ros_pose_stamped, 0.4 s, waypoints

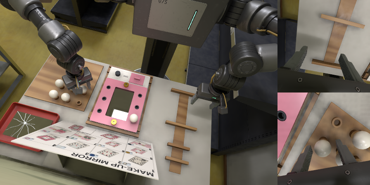R 434 -348 53, 0 0 -100, 67 -74 0, 56. L 421 201 131, 0 0 -100, -5 -100 0, 74. Base. Camera 779 -81 767, -48 0 -88, -18 98 10
right_pose: {position: {x: 0.4341, y: -0.3478, z: 0.0527}, orientation: {x: 0.933, y: 0.361, z: -0.002, w: 0.001}}
right_gripper: {position: 0.0558}
left_pose: {position: {x: 0.4205, y: 0.2013, z: 0.1312}, orientation: {x: -1.000, y: 0.026, z: 0.000, w: 0.002}}
left_gripper: {position: 0.0743}
base: {forward: 0.0000, left: 0.0000, turn_left: 0.000}

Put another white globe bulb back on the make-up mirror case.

right_pose: {position: {x: 0.4333, y: -0.3476, z: 0.0462}, orientation: {x: 0.933, y: 0.360, z: -0.005, w: 0.001}}
left_pose: {position: {x: 0.4202, y: 0.2006, z: 0.1316}, orientation: {x: -1.000, y: 0.026, z: 0.002, w: -0.001}}
base: {forward: 0.0005, left: 0.0000, turn_left: 0.000}
